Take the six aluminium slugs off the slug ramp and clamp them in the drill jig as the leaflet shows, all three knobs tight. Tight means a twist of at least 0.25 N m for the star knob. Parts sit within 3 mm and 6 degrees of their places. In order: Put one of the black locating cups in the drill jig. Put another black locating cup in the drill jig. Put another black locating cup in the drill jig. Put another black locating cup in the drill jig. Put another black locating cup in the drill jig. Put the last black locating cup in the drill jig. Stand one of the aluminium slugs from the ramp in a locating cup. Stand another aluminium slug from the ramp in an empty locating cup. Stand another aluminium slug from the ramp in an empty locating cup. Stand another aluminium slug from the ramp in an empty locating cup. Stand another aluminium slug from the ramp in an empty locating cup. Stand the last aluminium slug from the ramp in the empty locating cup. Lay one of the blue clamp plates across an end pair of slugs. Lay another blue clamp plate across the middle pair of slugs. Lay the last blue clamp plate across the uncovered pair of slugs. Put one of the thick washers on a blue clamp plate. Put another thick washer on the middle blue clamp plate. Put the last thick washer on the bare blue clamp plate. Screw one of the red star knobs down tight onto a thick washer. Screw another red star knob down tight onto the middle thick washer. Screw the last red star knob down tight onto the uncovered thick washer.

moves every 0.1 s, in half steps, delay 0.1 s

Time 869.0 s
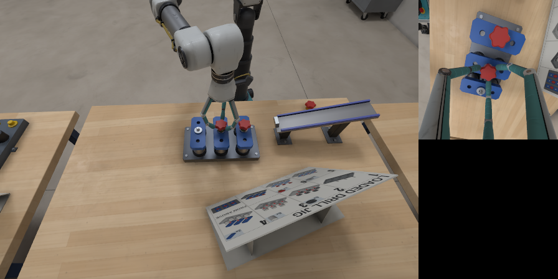C557 R507636353501600500459501409042t500473700i524513700m477514700e464561432

R503498501500664500500t500522493i474486491m526484490
R501498502500664500500
R501498502500664500500t500520494m525483490
R502498503500664500500
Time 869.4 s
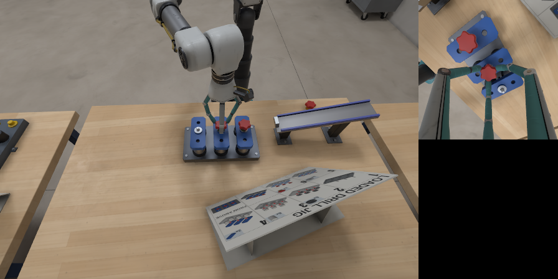C557 R508636353501600500404501473039t500475699i523513699m477514699e464561432

R502498503500664500500
R502496503500664500500
R500496504500664500500
R502498503500664500500
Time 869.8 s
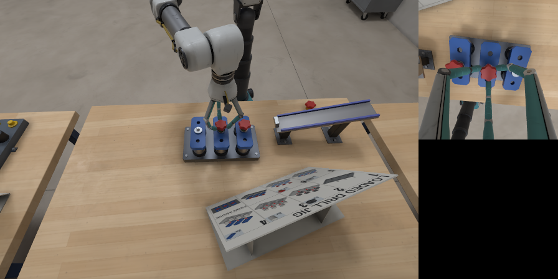C557 R507637354501600500418501557039t500475699i523513699m477514699e464561432

R503498505500664500500
R502498503500664500500
R502496503500664500500
R502496503500664500500
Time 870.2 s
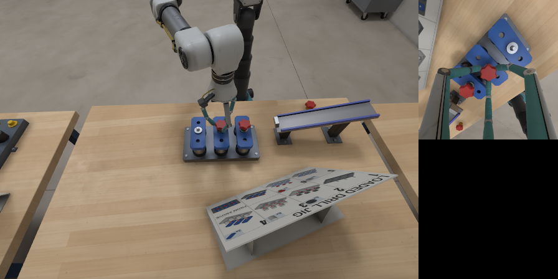C557 R508637354500600499491501600039t500474699i523513699m478514699e464562432

R502496503500664500500
R502496503500664500500e505496497
R505496504500664500500
R505496504500664500500
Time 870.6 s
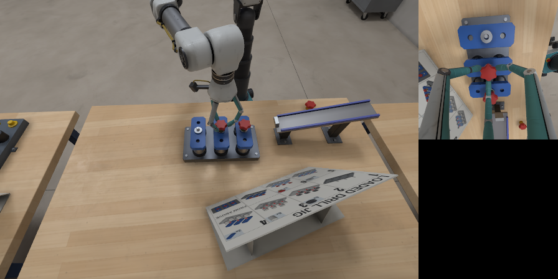C557 R508637354500600500571500570039t500474699i523513699m478514699e464562432

R504496502500664500500
R502496503500664500500
R502498503500664500500
R504498502500664500500
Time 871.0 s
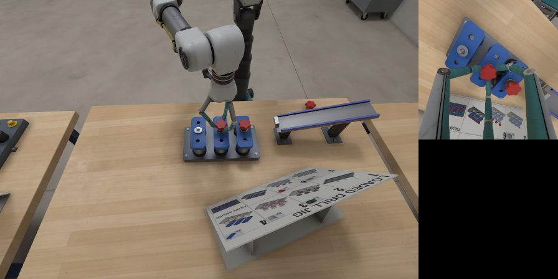C557 R508637354500600500599500490039t500474699i523513699m478514699e465562432

R504498502500656500500
R504496502500614500500
R504496502500568500500
hold
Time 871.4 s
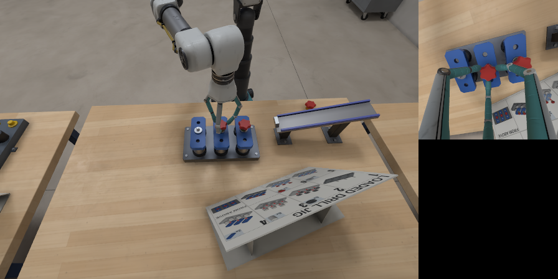C557 R508637353500600501565501424039t500474699i523513699m477513699e465562432

hold
hold
hold
R502496503500496500500t500516496i481490494m519487494
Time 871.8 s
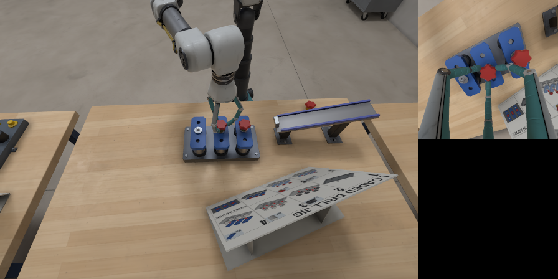C557 R508637353500600501559501419039t500474699i523513699m477513699e465562432

R502496503500488500500t500505499i493497499m506496499
R502496503500470500500t500499500i501500500m500501500
R502496503500448500500t500499500i501500500m499501500
R502498503500414500500t500499500i502500500
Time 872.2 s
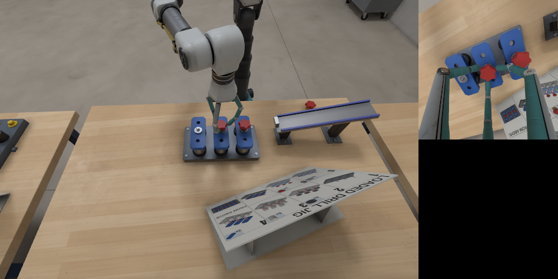C557 R508637353500600501568501427044t500472699i524514699m475514700e465562432

R502496503500382500500t500498500i502501500m499501500
R501496502500362500500t500495500i504502500m497503500
R501496502500352500500i504502500
R499498503500348500500
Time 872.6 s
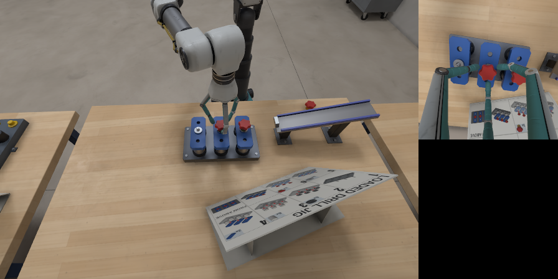C557 R508637354500600501599501484052t500467699i528516699m472516700e465562432

R499498503499348498500
R499498503499348498500i501501500m499500500
R500498504499348498500
R502498503498346501500
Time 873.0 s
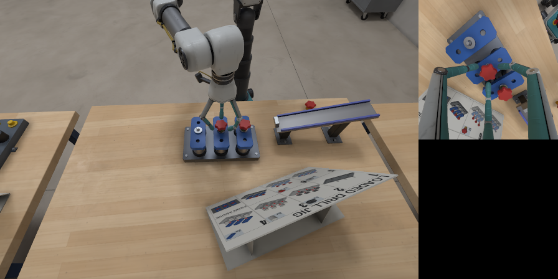C557 R508637354500600500579500561054t500467699i529517699m471517700e465562432

R503498505498346501500
R502496503498346501500
R502496503500348500500
R502496503500348500500
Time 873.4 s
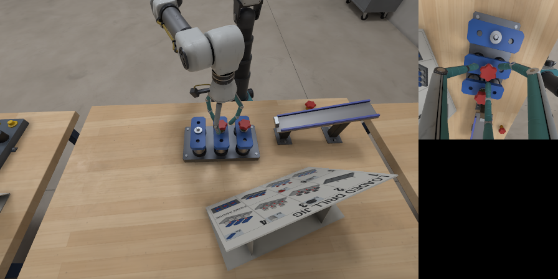C557 R508637354500600500508500600055t500467699i529517699m471517700e464562432

R502496503500348500500
R502496503500348500500
R500496504500348500500
R500498504500348500500
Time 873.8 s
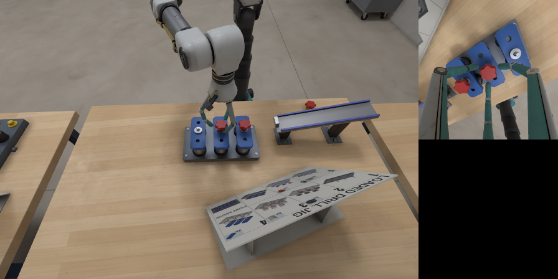C557 R507637354500600500433500574055t500467699i529517699m471517700e464562432

R502498503500346500500
R502496503500346500500
R504496502499346498500
R502496503499348498500
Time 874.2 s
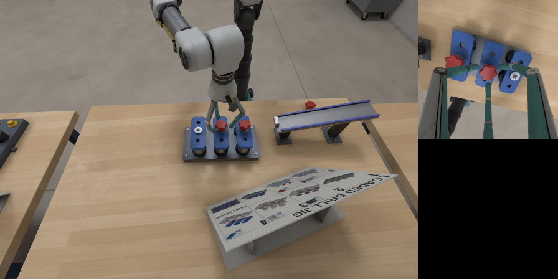C557 R507637354500600500401500512055t500467699i529517699m471517700e464561432

R502498503500348500500
R502498503500348500500
R504498502500354500500
R504496502500392500500
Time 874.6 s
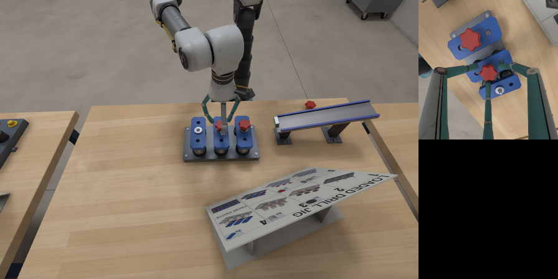C557 R508637353500600500430501428055t500467699i529517699m471517700e464561432

hold
hold
R502496503500492500500
hold
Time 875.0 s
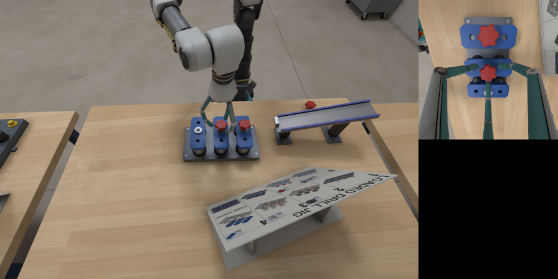C557 R508637353500600500452501412055t500467699i529517699m471517700e465561432

hold
hold
R500498504500516500500t500502500i498499500m503499500
R500498504500538500500t500508500i493496500m507496500
R499498503500580500500t500512500i490494500m510494500
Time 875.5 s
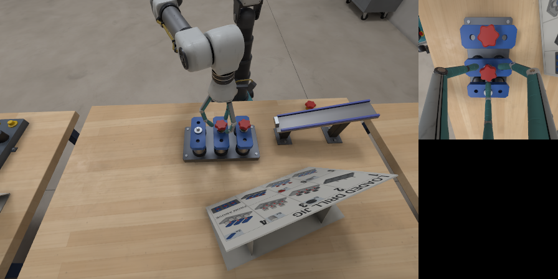C557 R508637353501600501447501415048t500470699i526516699m474515700e465561432

R499496503500618500500t500503499i497498499m504497499
R499496503500646500500t500507497i489494496m513492495e500494500
R501496502500658500500t500517494i477488492m523486491
R502496503498664501500t500522493i471485489m528483489
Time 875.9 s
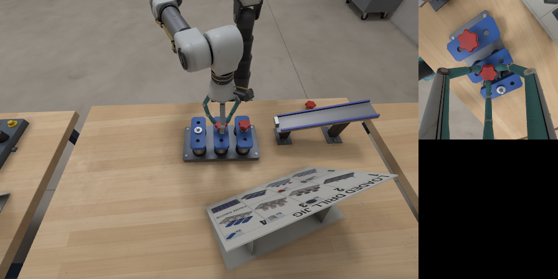C557 R507637353501600500405501468038t500475698i523512698m479513699e464561432

R502496503498664501500m527483489
R502496503500666500500
R500496504500666500500m526482489
R500496504500666500500
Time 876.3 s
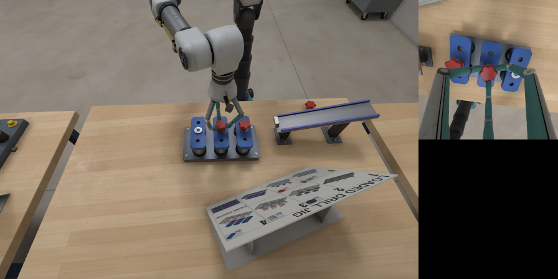C557 R507637354501600500415501553037t500475698i522512698m479513699e464561433

R502496503500666500500
R502496503500664500500
R502496503500664500500
R502496503500664500500
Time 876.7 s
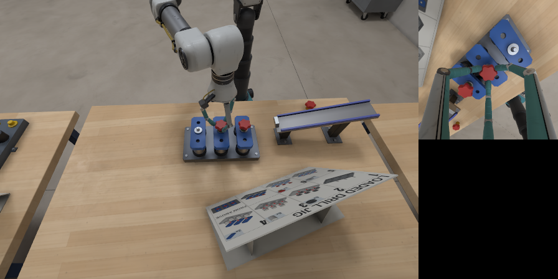C557 R507637354500600499487501599037t500475698i522512698m479513699e464561433

R502496503500666500500
R502496503500666500500
R503494505500666500500
R503494505500666500500
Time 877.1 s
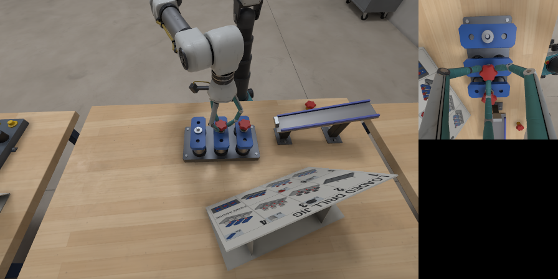C557 R508637354500600500569500573037t500475698i522512698m479513699e464562432

R505494504500666500500
R505494504500666500500i472487489m526481489
R505494504500658500500
R505494504500616500500i471488489m524480489
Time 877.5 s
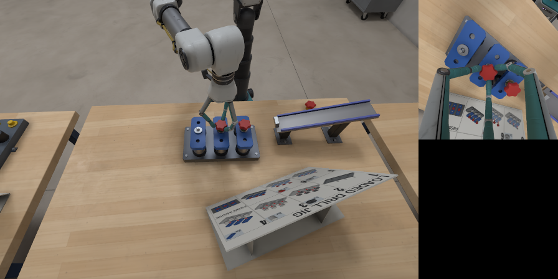C557 R508637353500600500600500494037t500475698i523510698m480514698e465562432

R503494505500568500500
Rt500520494i468491489m521477490
hold
Ri467493489m520476490
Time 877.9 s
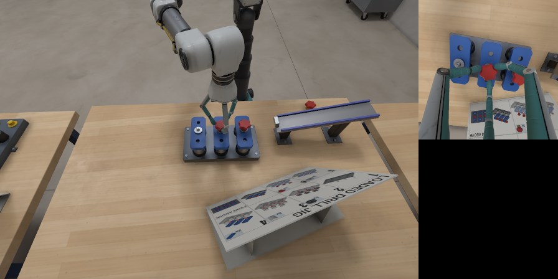C557 R508637353499600500594501466037t500475698i524509698m481515698e465562432

hold
R506494506500508500500i467493489m519475490
R506494506500534500500
R503494505500562500500i467494489m519474490
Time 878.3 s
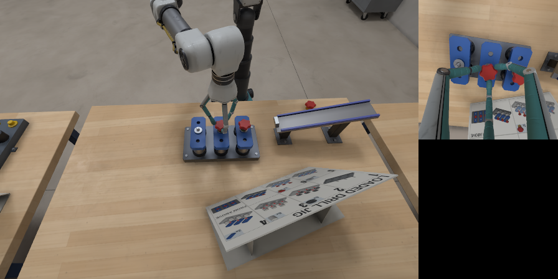C557 R508637353499600500593501462037t500475698i524510698m480514698e465562432

R503494505500586500500
R503494505500594500500i466495489m519473489
R503494505500574500500
Rt501520494i465497489m517470489
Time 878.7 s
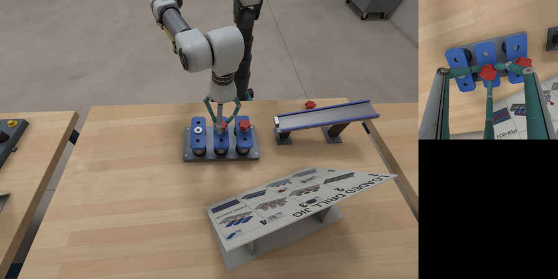C557 R508637353499600501568501427038t500475698i525508698m482517698e465563432

R505494504t501520494i464499489m515468489
Rt501520494i463500489m515466489
hold
Rt501521494i463502489m515465489
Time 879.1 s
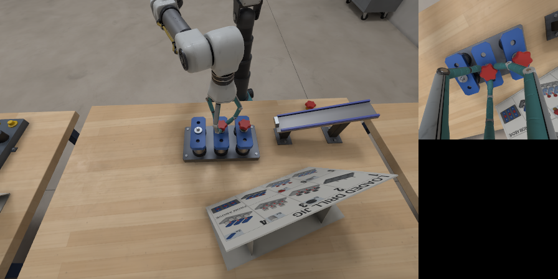C557 R508637353500600501563501422038t500475698i525508698m482516698e465563432

Rt501516496i473495492m516478492
R505494504499508498500t500505499i490500498m504492498
Rt500499500i500501500m499500500
R505492504t500499500i501502500m498500500
R502492503500502500500t500499500i502502500m498500500
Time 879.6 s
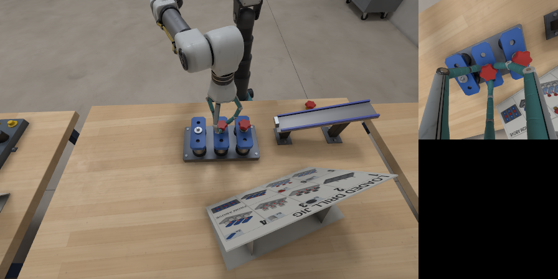C557 R508637353500600501561500421042t500472698i525508698m480519699e465563432

R502494503500502500500t500499500i502501500
R502492503t500495500i505504500m494502500
R508478507t500487500i509509500m487503500
R516462512t500483501i512512501m483505501
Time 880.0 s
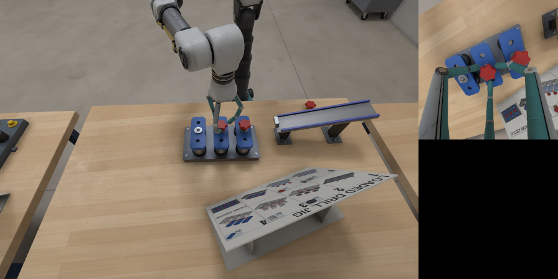C557 R508636353500600501561500420051t500467699i530512698m475520699e465562432

R535448521498496501500t500483501i513512501m483506501
R556446530498488501500t500491500
R589454541500466500500t500496500
R616466553501440502500i502501500m498500500
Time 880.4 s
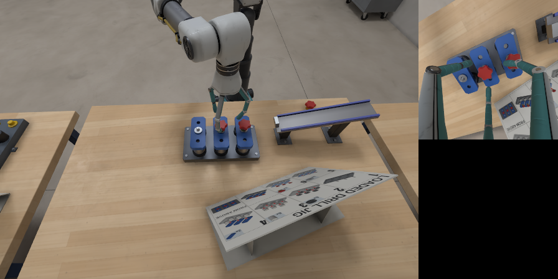C557 R512630355500600500562500421088t500449699i543525700m457526700e465560432

R635478561501418502500
R638484563500402500500
R634492563500394500500
R626496561502388499500
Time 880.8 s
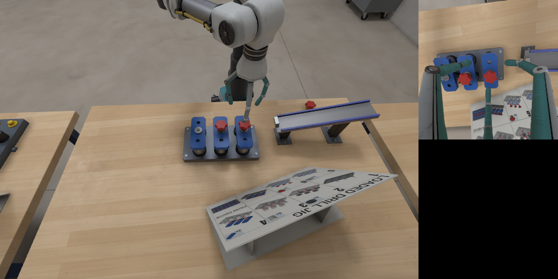C557 R531626364499600500586501449091t500448699i545525700m456526700e470559430

R624502558502386499500e559496482
R622504554502384499500e564500483
R621508553500382500500e569502483
R617512555500380500500e566508487
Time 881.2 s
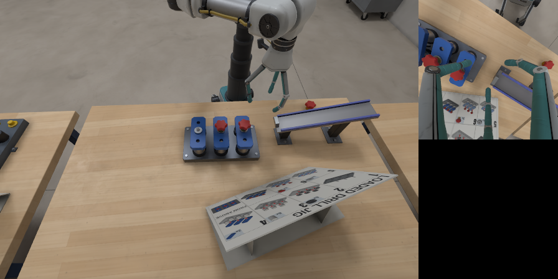C557 R552626374499600500599500515091t500448699i545525700m456526700e482559427

R612516553500380500500e569508488
R608516551500380500500
R605516550500380500500
R606520552499380498500
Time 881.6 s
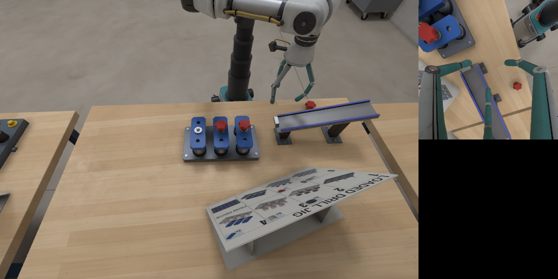C557 R567629381499600500575501566091t500448699i545525700m455526700e491559425

R609522552499382498500
R613524555499382498500
R617528555500384500500
R620536555500386500500
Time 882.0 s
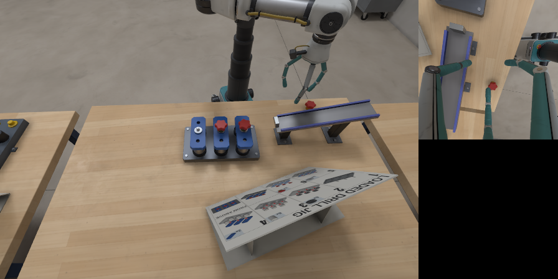C557 R586633390500600500512500599091t500448699i545525700m455526700e506561425

R619550554500390500500
R612564550500396500500
R594574543499412498500
R570580533499430498500
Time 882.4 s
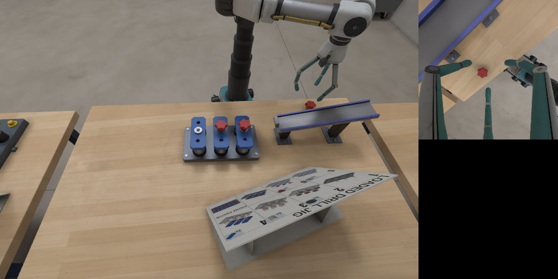C557 R604641398499600500455500589091t500448699i545525700m455526700e522565427

R543578522499452498500
R521570513499472498500
R508548507499486498500
hold
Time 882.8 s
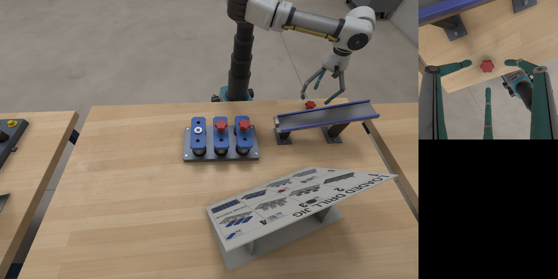C557 R611653401500600500433500575091t500448699i545525700m455526700e527571429

hold
hold
hold
hold
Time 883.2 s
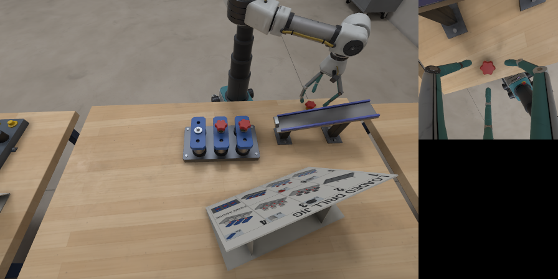C557 R611655402500600500432500573091t500448699i545525700m455526700e527572429

hold
hold
R501500502
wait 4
R503516501t500506500i495498500m505497500
R504534500t500511500i490495500m510495500
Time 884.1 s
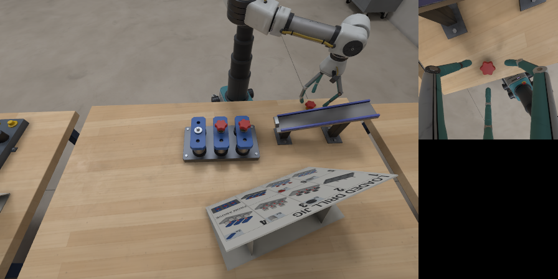C557 R611656401500600500432500573090t500448699i545525700m456525700e527572429

R504546502t500512500i490494500m510494500
R504542502t500512500i490494500m511494500
R502528503498502501500t500512500i490494500m511494500
Rt500512500i489494500m511494500
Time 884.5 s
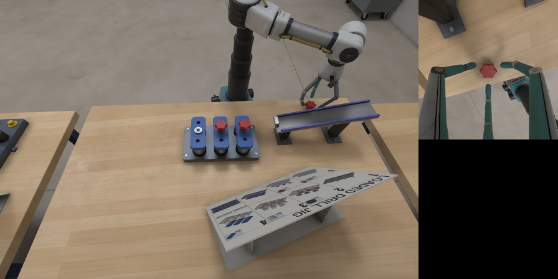C557 R611662401500600500432500573059t500465700i532518700m469518700e528575430

Rt500512500i489494500m510494500
R502498503500500500500t500503499i496498499m505497499
R502498503500498500500t500508497i489493496m512493496
R501496502t500516494i479488492m521488491
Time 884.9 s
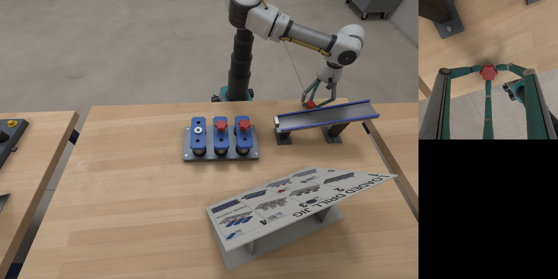C557 R612663401500600500433500574040t500474699i524514700m478513700e529576431

R501484502t500520494i475486491m525486490
R501466502i475486491
R499442503i475485491m523485491
R498428501t500518495
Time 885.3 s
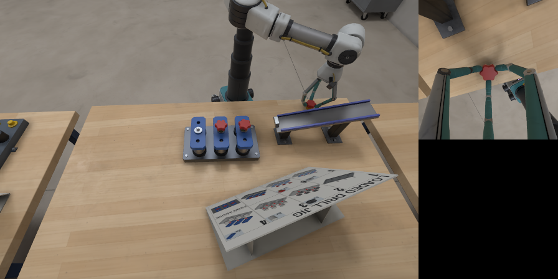C557 R612661401500600500432500573037t500476698i523513699m479513699e528574430

R498440501
hold
R500484504
hold
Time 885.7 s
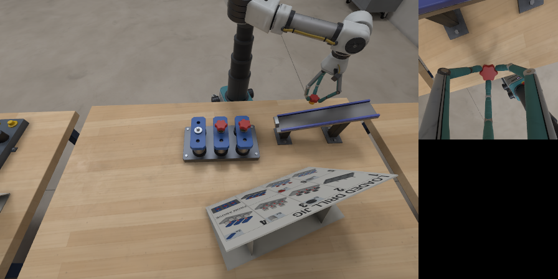C557 R611653401500600499432500573037t500476698i523513699m479512699e527570429

hold
hold
R470486492500490500500
R435474480500478500500
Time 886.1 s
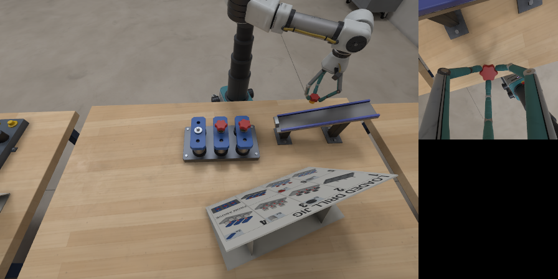C557 R611652401500600500432500573037t500476698i523513699m479512699e526570429

R395462462500462500500
R369456453500450500500
R357450449500438500500
R351448450500430500500
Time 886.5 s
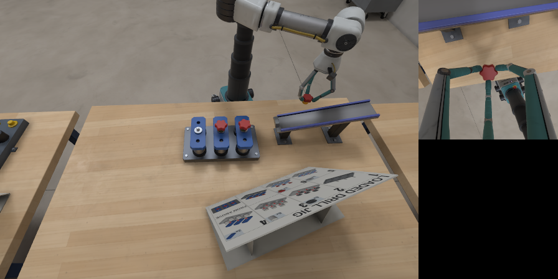C557 R596647395500600499419501558037t500476698i523513699m479512699e509567425

R351446450501422502500
R353450449501418502500
R353448446501414502500
R356450447500412500500
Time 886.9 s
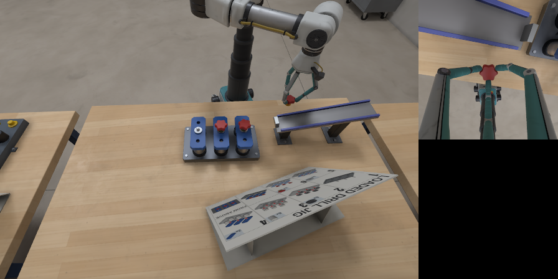C557 R575641387501600499404501526037t500476698i523513699m479512699e494563425

R359448448500408500500
R361448447500408500500
R360452449501408502500
R359458452501408502500
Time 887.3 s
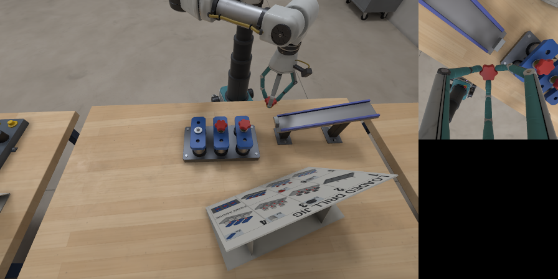C557 R550632377501600500404501473037t500476698i523513699m479512699e475558429

R356458451501408502500
R356454451500410500500
R353454449498412501500
R351456450498414501500
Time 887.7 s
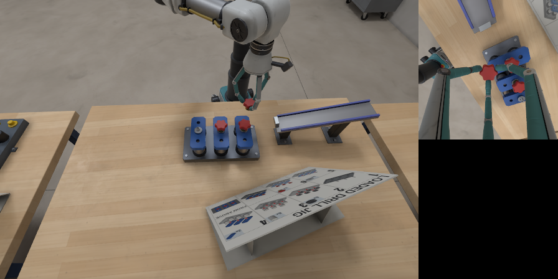C557 R528626368501600501428501431037t500476698i523513699m479512699e463555433

R347460448498418501500
R349466447501424502500
R354480451501434502500
R367496454501446502500
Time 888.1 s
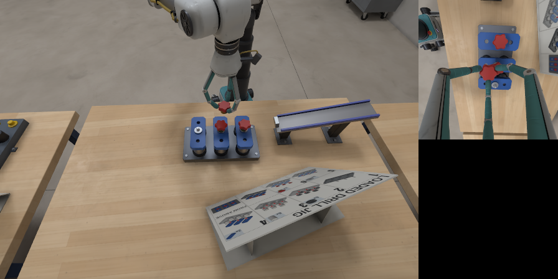C557 R507621360501600500459501409037t500476698i523513699m479512699e458553435

R396520468498458501500
R429540481498470501500m524486491
R461552493
R483554498
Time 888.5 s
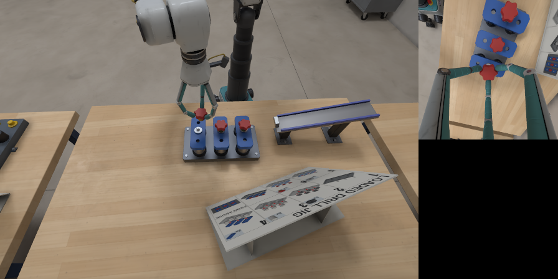C557 R489623354501600501484501401037t500476698i523513699m479512699e455554437

R496538500
hold
hold
hold
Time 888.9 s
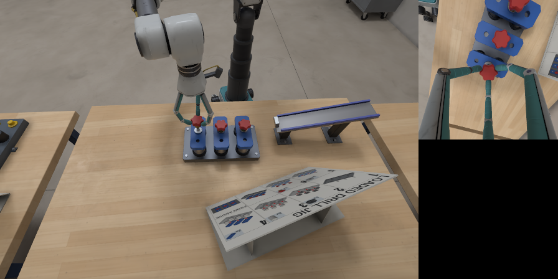C557 R486630353500600501488501401037t500476698i523513699m479512699e454557437

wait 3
Rt500517495i475484490
hold
hold
R500502504
R500510504
R500516504
